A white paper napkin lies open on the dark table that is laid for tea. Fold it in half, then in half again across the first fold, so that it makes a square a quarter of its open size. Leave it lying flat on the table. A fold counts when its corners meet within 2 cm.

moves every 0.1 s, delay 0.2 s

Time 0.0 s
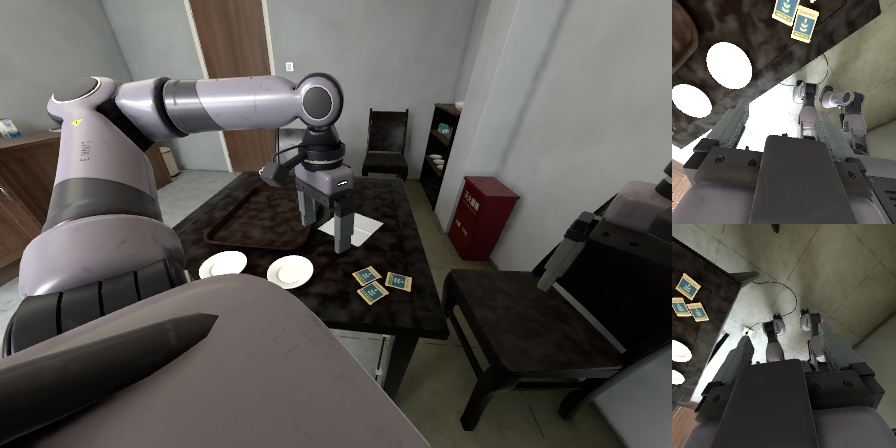C534 R573550289500600500562500421094e592507220 L496558336500600500562501422094e424509335

hold
R500502500 L500502500
R500507500e500507500 L500507500e500507500
R500513500e500514500 L500513500e500514500
R500519500e500520500 L500520500e500520500
R500524500e501522500 L500524500e500522500
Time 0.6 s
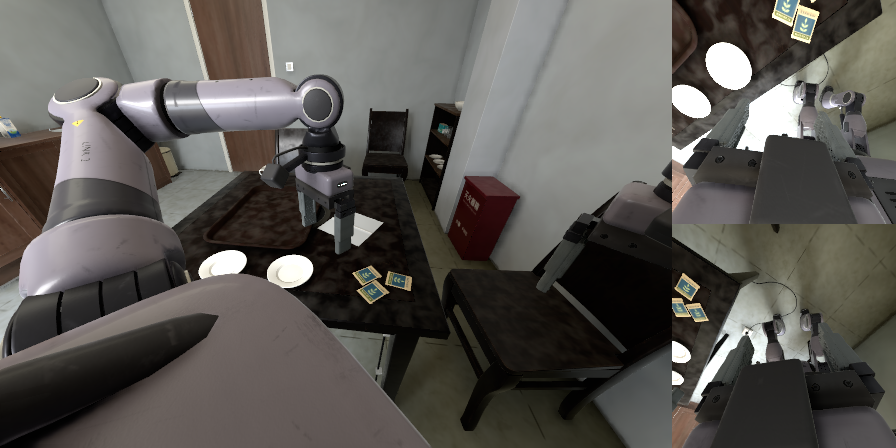C534 R573550289500600500562500421094e592507220 L496559336500600500562501422094e424508335

R500527500e501523500 L500526500e500523501
R500524500e501522500 L500523500e500522500
R500521500e500522500 L500522500e500522500
R500522500e500522500 L500522500e500522500
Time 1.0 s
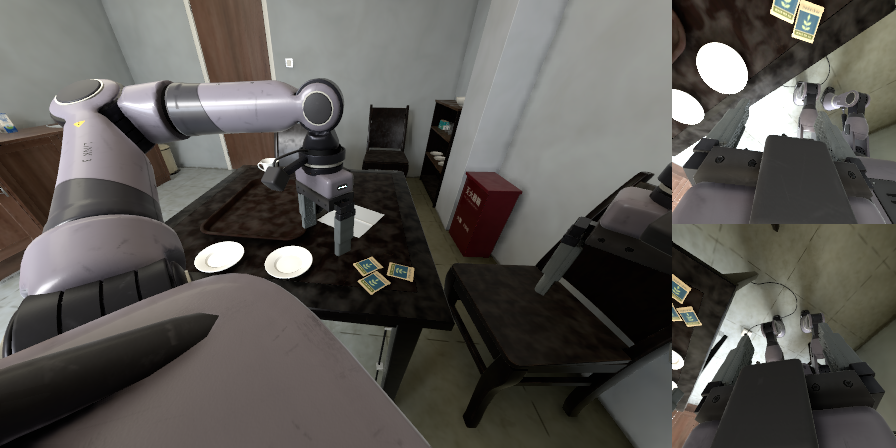C534 R573551288500600500562500421094e592507220 L496560336499600500562501422094e424509335

R500523500e500522500 L500523500e500522500
R500521500e500521500 L500520500e500521500
R500519500e500520500 L500519500e500521500
R500519500e500520500 L500520500e500521500
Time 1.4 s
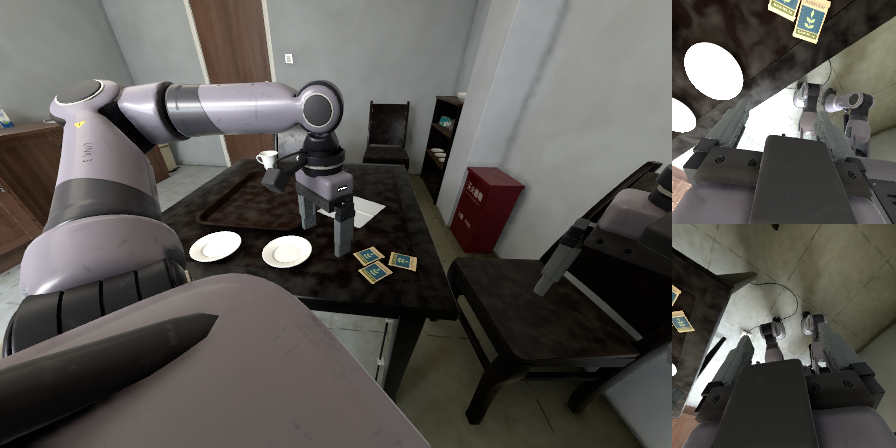C534 R573552288500600500562500421094e592507220 L496560336499600500562501422094e424509335

R500521500e500521500 L500522500e500521500
R500522500e500522500 L500521500e500521500
R500521500e500521500 L500520500e500520500
R500520500e500520500 L500520500e500520500
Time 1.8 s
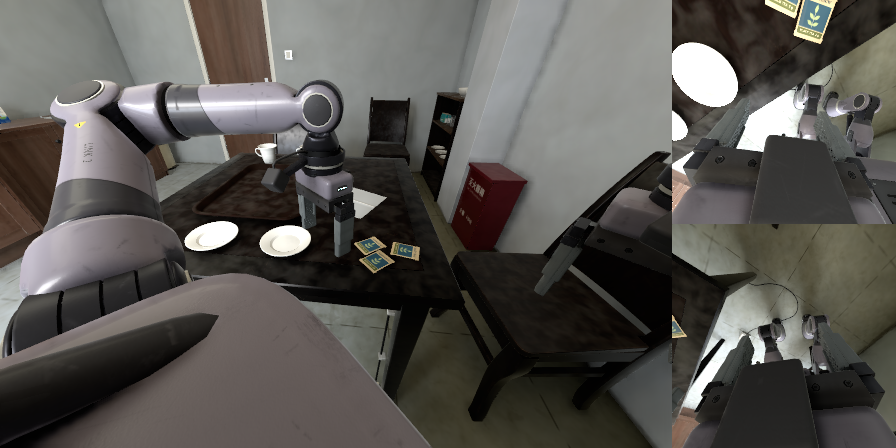C534 R573551288500600500562500421094e592507220 L496560336499600500562501422094e424509335

R500517500e499519500 L500518500e500519500
R500513500e498516500 L500513500e500517499
Re498510500 L500506500e500510499
L500501500
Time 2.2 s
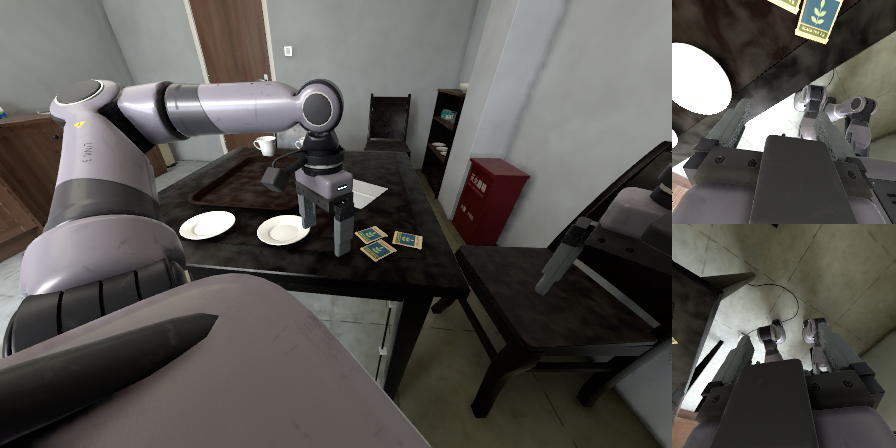C534 R573551288500600500562500421094e592507220 L496560336500600500562500422094e424509335

hold
hold
hold
R500501500 L505501520502510501492
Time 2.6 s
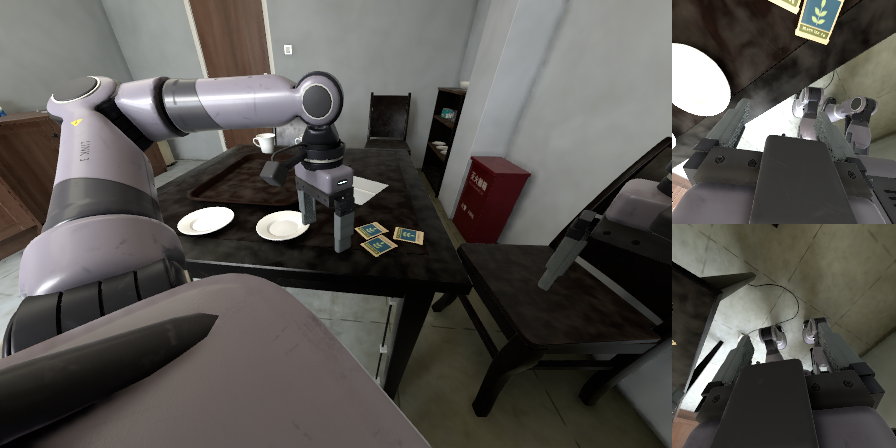C534 R573549288500600500562500421094e592507220 L496558336500600500562501422094e424509335

L509501540503520501484
L512501550504524501500
L512501551504525501476
L512500551505525501500
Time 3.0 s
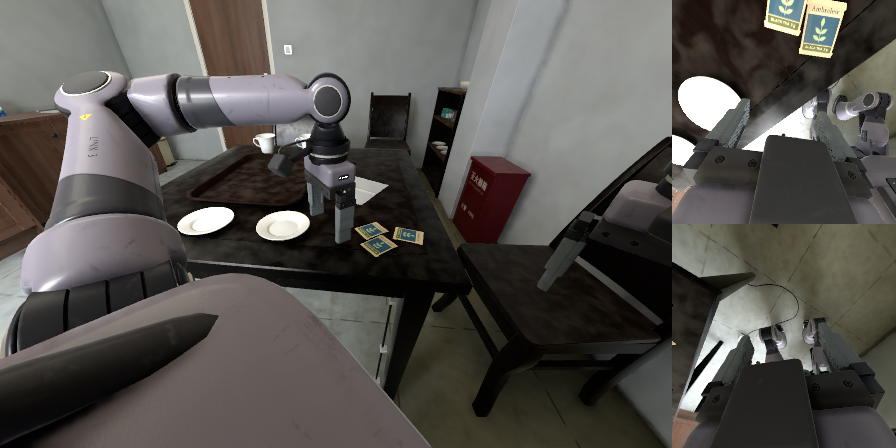C534 R573550288500600500562500421094e592507220 L498559347499600503547503412094e426507335

L511500551505525501492
L511500551505525501500
L512500551505525501491
L512500551505525501500
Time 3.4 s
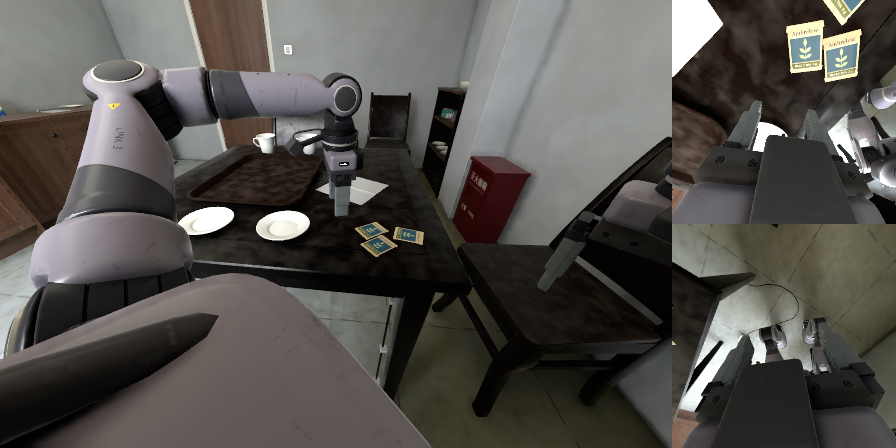C534 R573549288500600500562500421094e592507220 L503559367499600509513509401062e434505338

L512500551505525500492
L512501551505526500500
L511501551505525501492
L512501551505526501500
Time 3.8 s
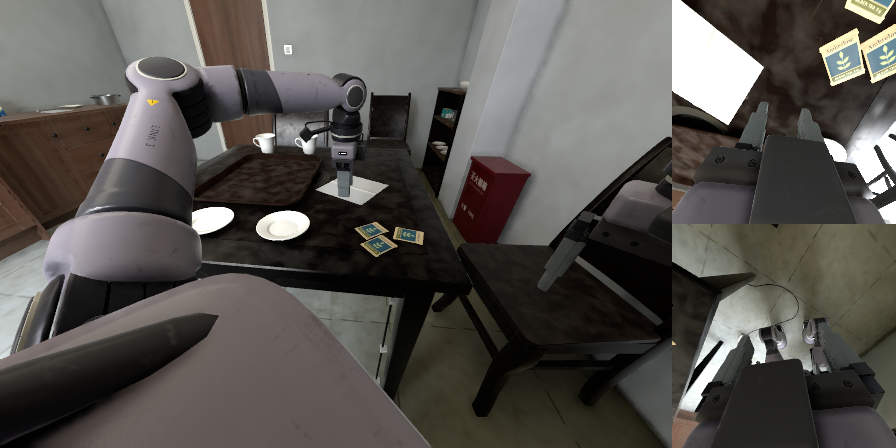C534 R573549288500600500562500421094e592507220 L508559388502599514478514404045e444504341

L512503549505525501500
L510508540504518500500
L507513531503510500500
L505518522
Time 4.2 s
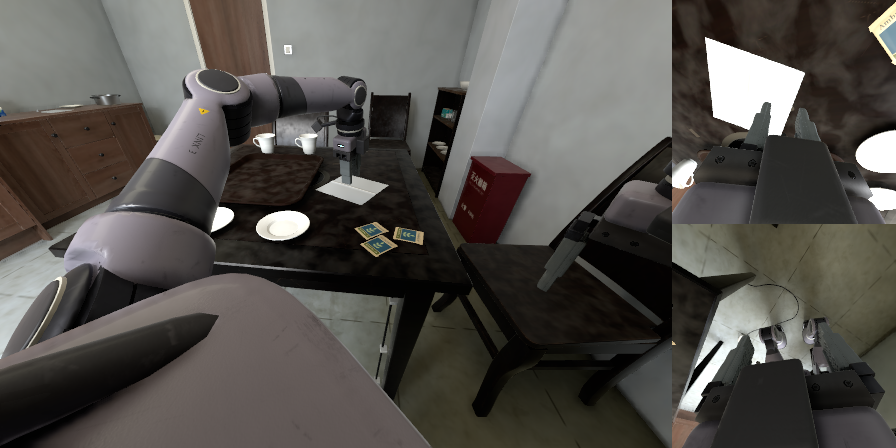C534 R573549288500600500562500421094e592507220 L513560408506598518445518418037e458507344

L504519515501501500497
L502513508501500500497
L501505503
hold
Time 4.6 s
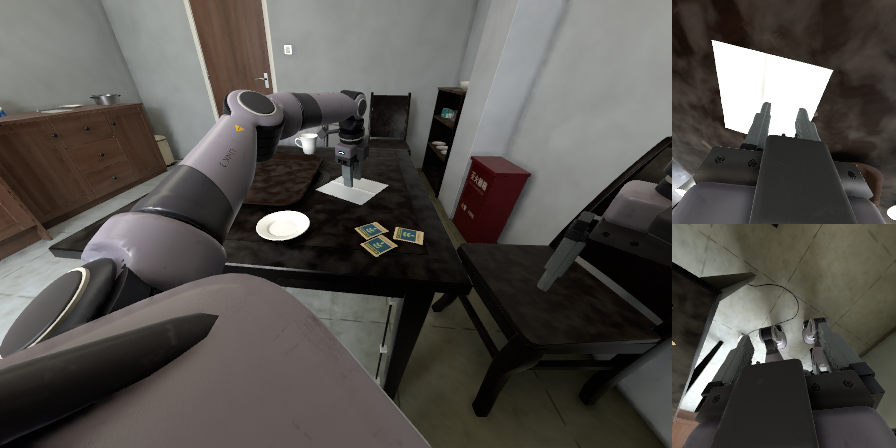C534 R573550288500600500562500421094e592507220 L514567416506598519441519422037e468514346

hold
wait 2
L500501501
L500503502499501500500
L500505502
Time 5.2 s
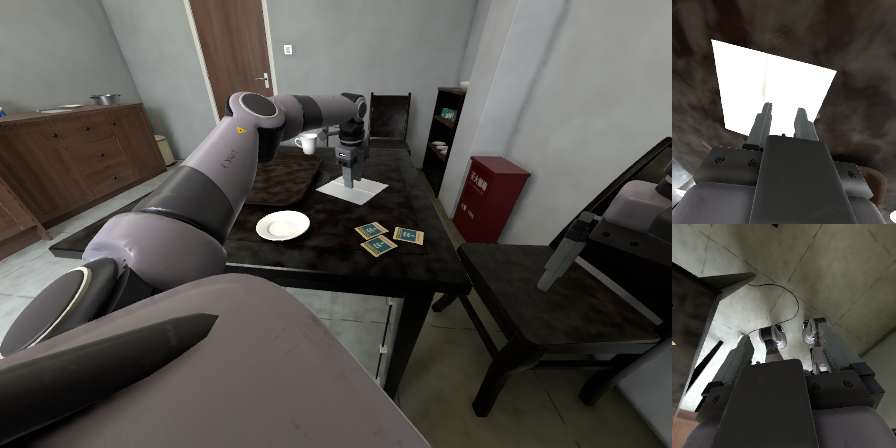C534 R573550289500600500562500421094e592507220 L515568417507598520441520422034e469514347

L500505502
L500505503
L500505503
L499506503500501500500
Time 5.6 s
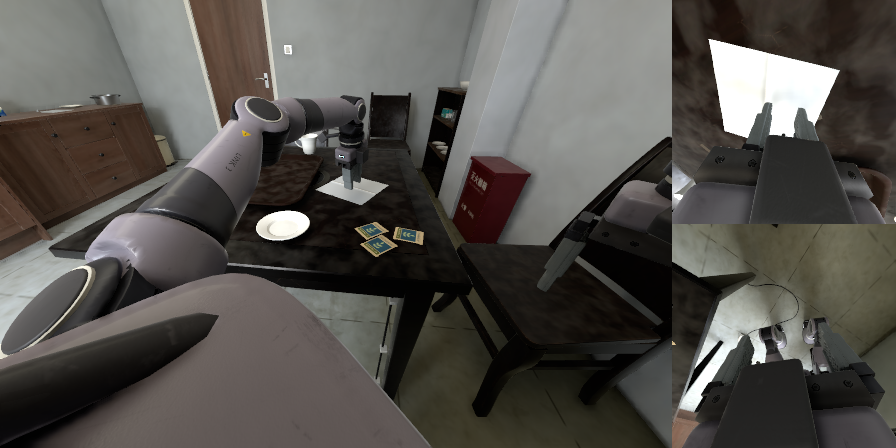C534 R573550288500600500562500421094e592507220 L515569418507598519440519422034e470516347

L500505502
L500506501
L500506500
L499506500
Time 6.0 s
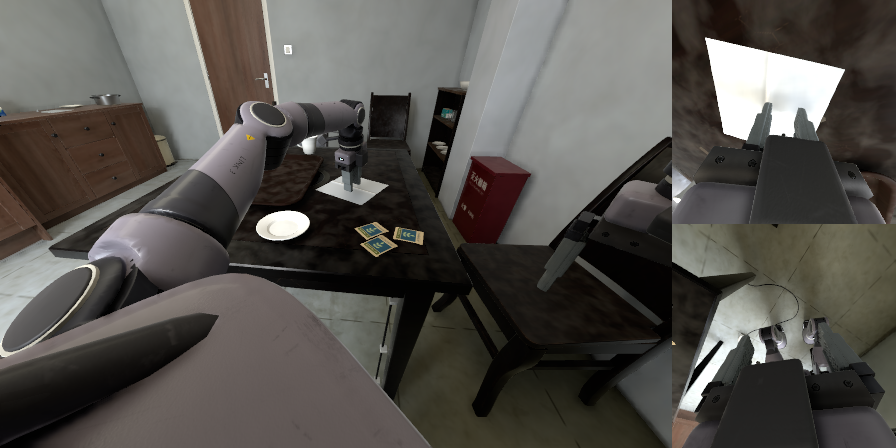C534 R573550288500600500562500421094e592507220 L514572419507598519440519423034e471517347

L500506500
L500506500
L500506500e501498499
L500506500e501497498
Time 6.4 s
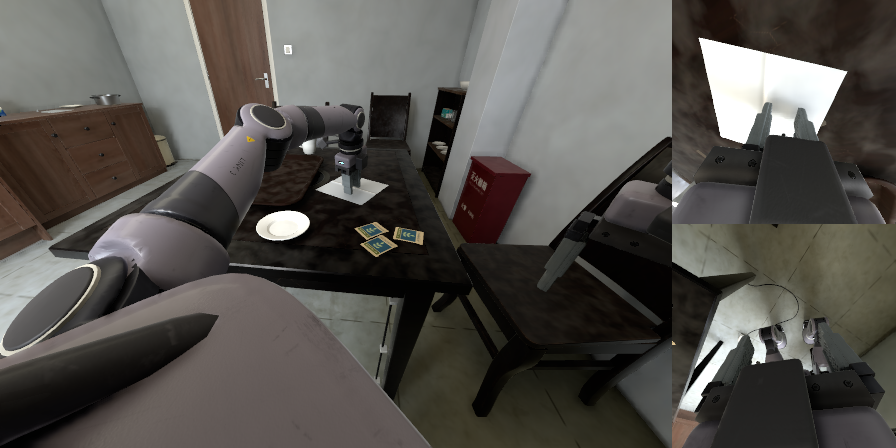C534 R573550288500600500562500421094e592507220 L514574419507598519440519423034e471518348

L500500500
hold
hold
hold
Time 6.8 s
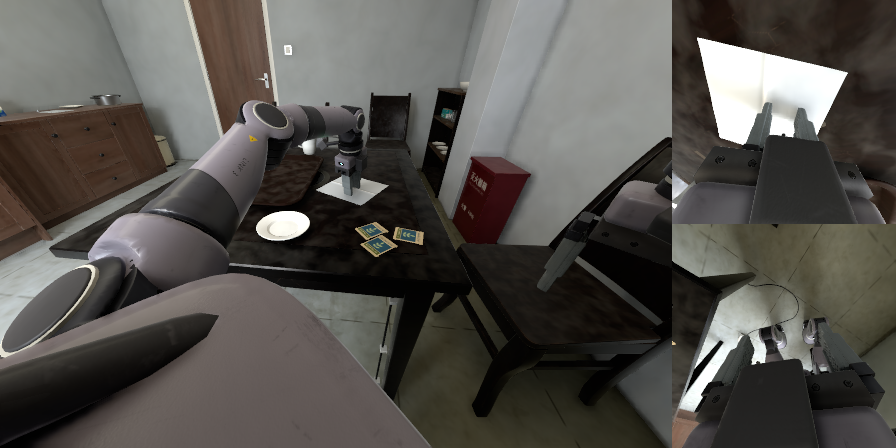C534 R573550288500600500562500421094e592507220 L514575418507598519440519423034e471517347

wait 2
L500501494
L498502488
L497502481499500500500
L496502477498500501500
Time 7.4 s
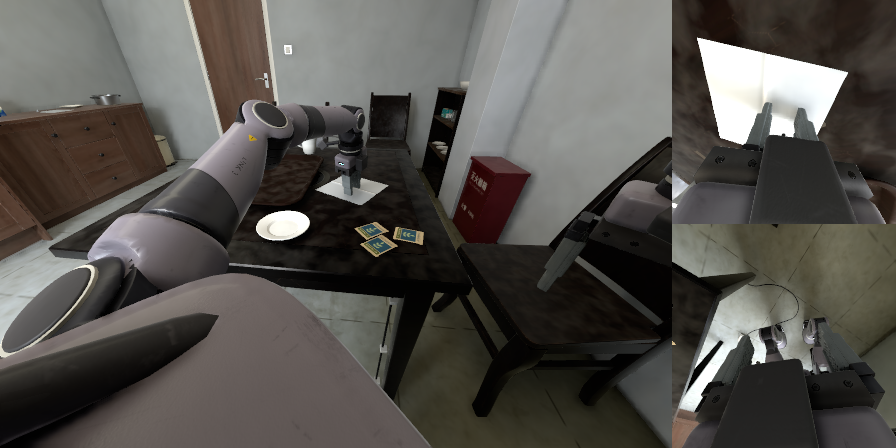C534 R573550288500600500562500421094e592507220 L514575418507598519440519423034e470516347

L496503475498500501500
L495503474498500501500e476495498
L495503474498500501500
L496503475498500501500
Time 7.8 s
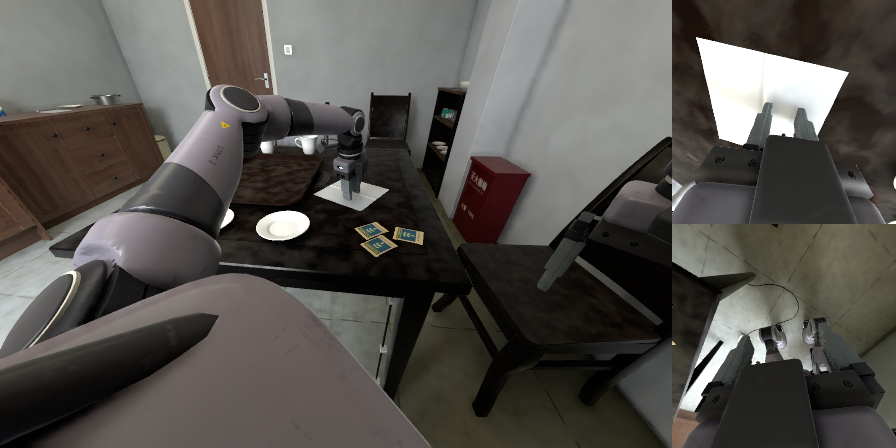C534 R573550289500600500562500421094e592507220 L513575409506598518439518422034e461512346

L497503479498500501500
L497501483498500500500
L497495491497500501500
L499488499496500502500
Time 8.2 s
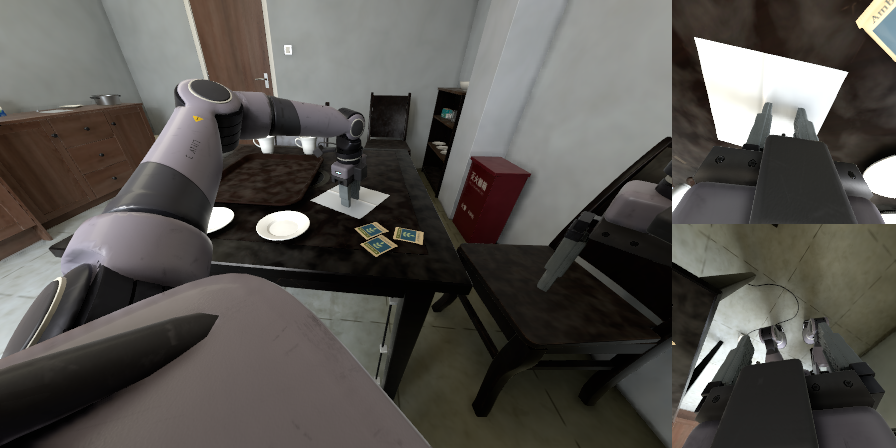C534 R573549289500600500562500421094e592507220 L512575399506599516439516422034e453510345

L501485512493500503500
L502488521491500503500
L503496524491500503500
L503503519493500502500
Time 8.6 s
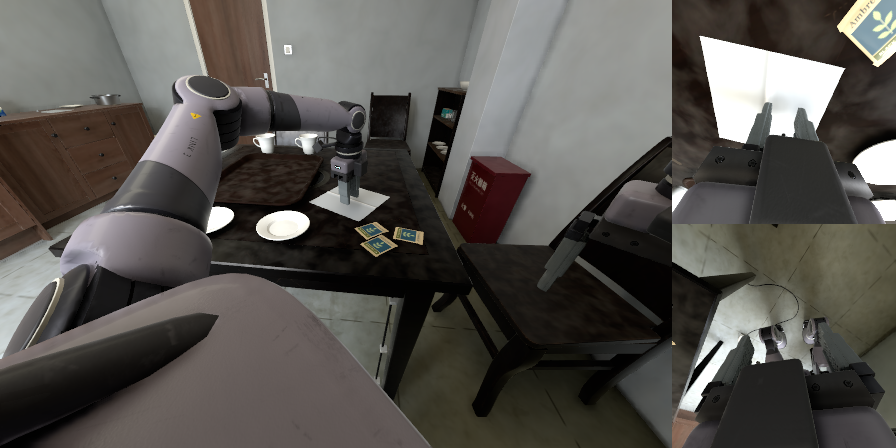C534 R573549289500600500562500421094e592507220 L511571399503599510439510421034e456509345

L502505511
hold
hold
hold
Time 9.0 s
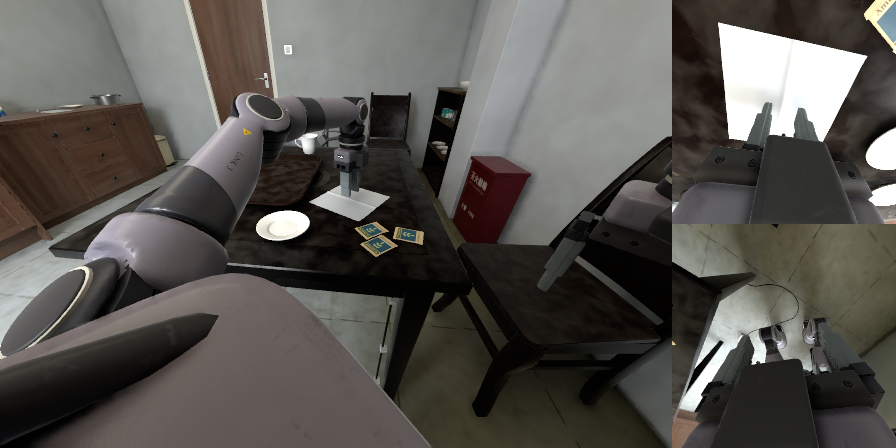C534 R573550288500600500562500421094e592507220 L512571406500600499439499421034e471515347

hold
L500502501500500501500
L501504501
L502506501
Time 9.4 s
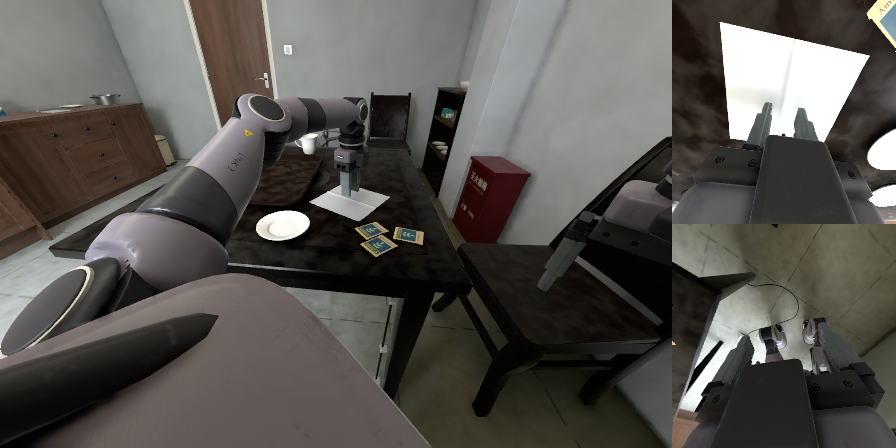C534 R573549289500600500562500421094e592507220 L512571406500600500439500421034e471515347

L502506501
L502506500
L501506500
L500506500
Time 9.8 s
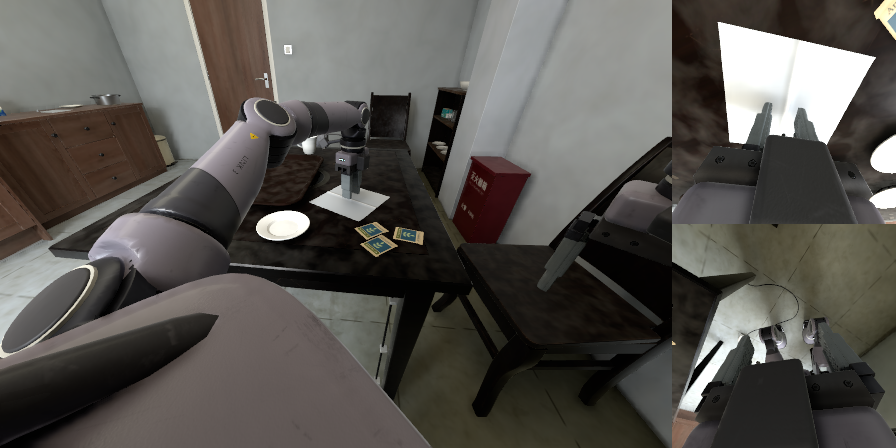C534 R573549288500600500562500421094e592507220 L513573407499600499439499421034e473516347

L500506501
L500506500
L500506500
L499506500
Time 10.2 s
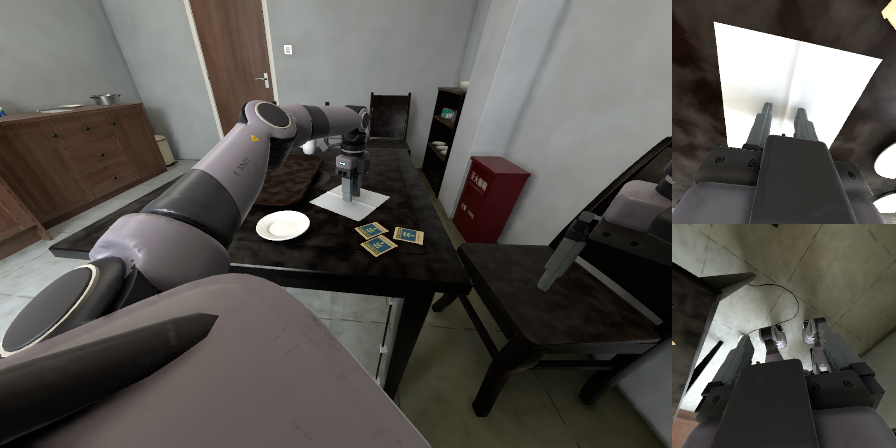C534 R573549288500600500562500421094e592507220 L513576407500600500439499421034e473517347

L500500500
hold
hold
hold
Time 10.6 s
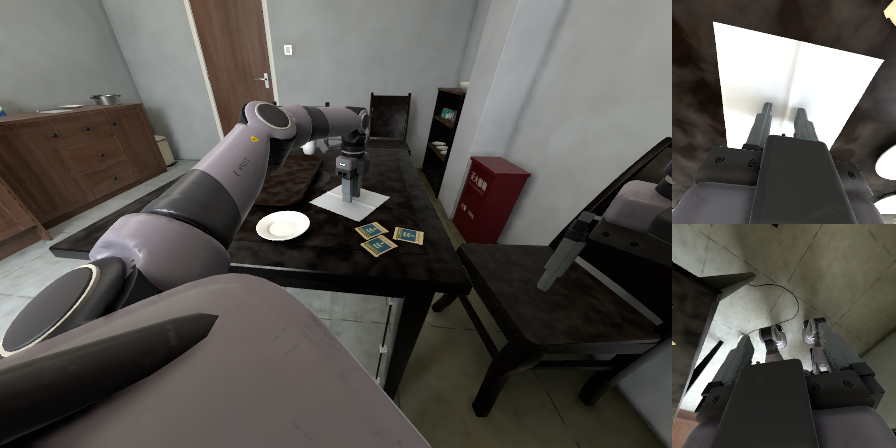C534 R573550288500600500562500421094e592507220 L513576407499600500439499421034e472517347

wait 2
L499501500
L499502500500500500490
L500502500500500500490
L500502500500500501490
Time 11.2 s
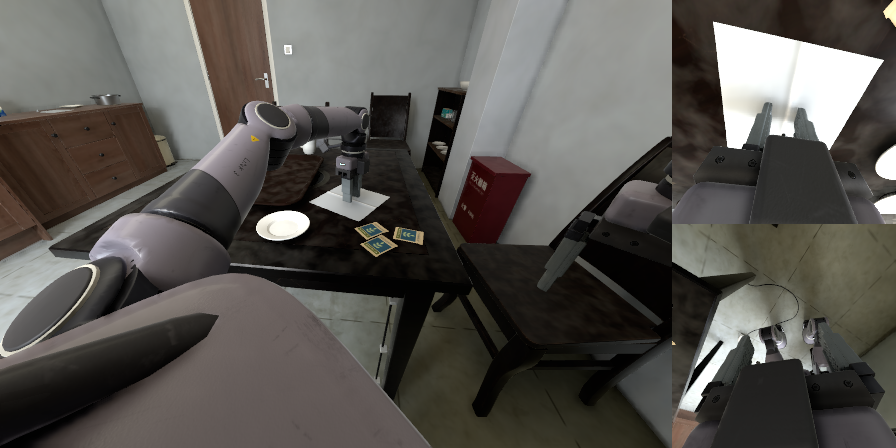C534 R573549289500600500562500421094e592507220 L513576407500600500439500421034e472517347

hold
L500502500500500500496
hold
hold
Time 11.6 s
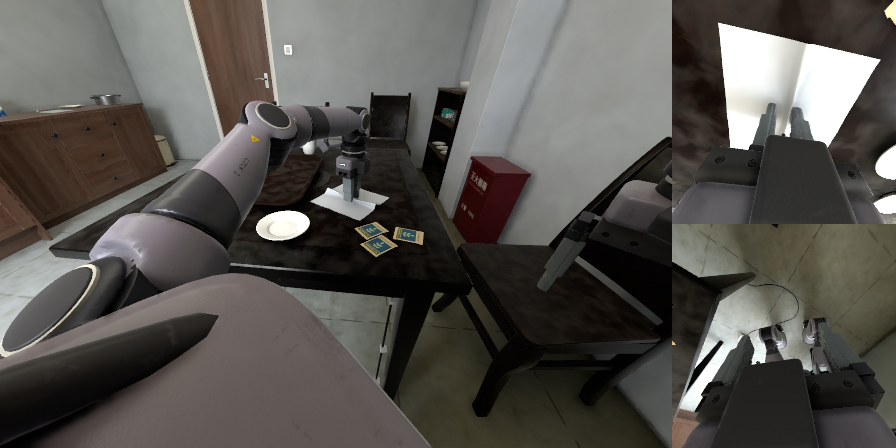C534 R573549289500600500562500421094e592507220 L513576407499600500439499421024e473517347

hold
hold
hold
L500502500500500500490
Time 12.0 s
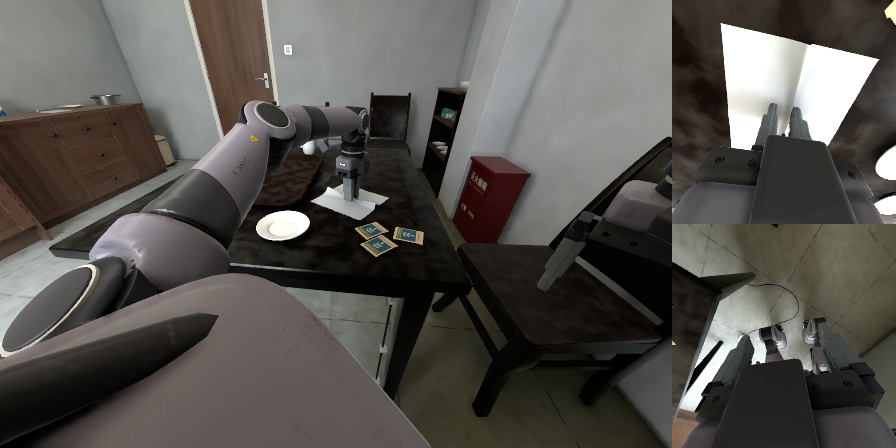C534 R573549289500600500562500421094e592507220 L513576407500600500439500421020e472517347

hold
L500503500500500500497
hold
L500503500500500500495
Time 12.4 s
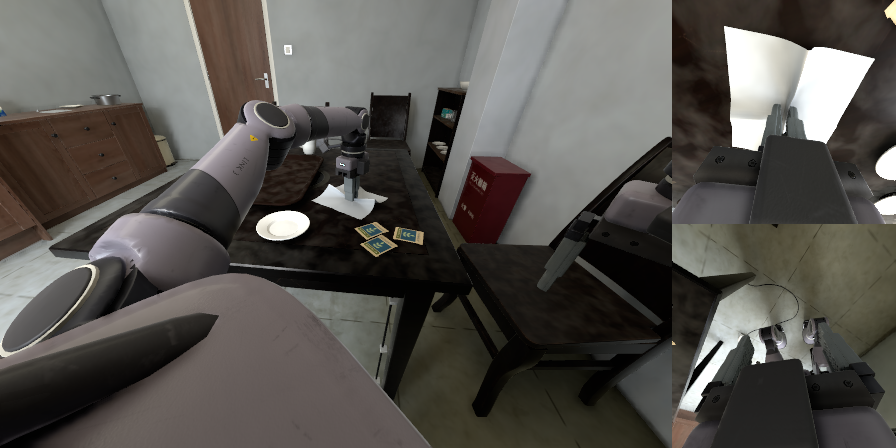C534 R573549289500600500562500421094e592507220 L513576407500600500439500421006e472517347

hold
L500501500
L500494500
L500484500
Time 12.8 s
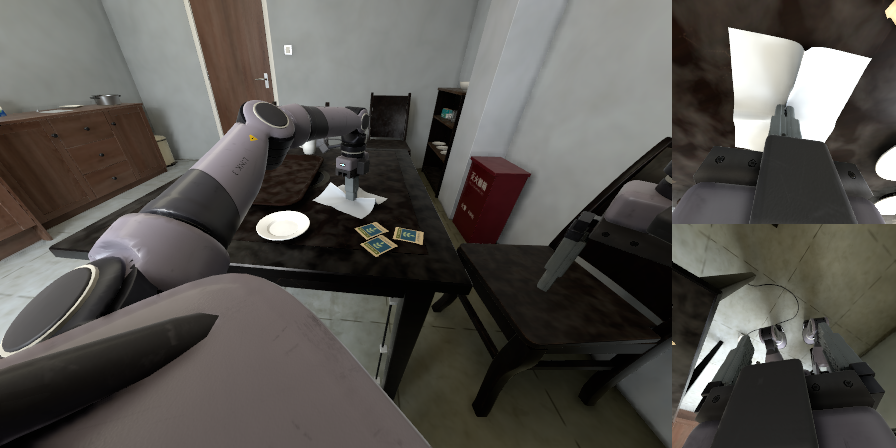C534 R573549289500600500562500421094e592507220 L513576407500600500439500421002e472517347

L500473499
L500467499501500499500
L500466500502500499500
L500468500502500498500
